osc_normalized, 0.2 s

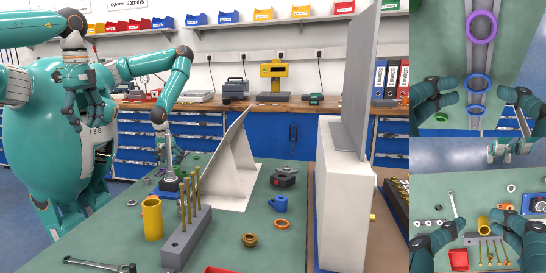R 325 -274 307, 0 0 -100, -1 100 0, 34, tips 0 -26 145, 12 25 146, -12 25 146. L 289 226 17, -1 30 -95, -100 -1 1, 47, tips 0 33 130, 12 -31 130, -12 -31 130. Base. Camera 856 -838 457, -34 90 -26, 94 34 -4

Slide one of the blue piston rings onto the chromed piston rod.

[0.000, 0.000, 0.000, 0.000, 0.000, 0.000, 0.46, 0.000, 0.000, 0.000, 0.000, 0.000, 0.000, 0.000, 0.000, 0.000, 0.003, 0.003, -0.038, 0.000, 0.000, 0.000, 0.25, 0.000, 0.000, 0.000, 0.000, 0.000, 0.000, 0.000, 0.000, 0.000, 0.000, 0.000, 0.000]
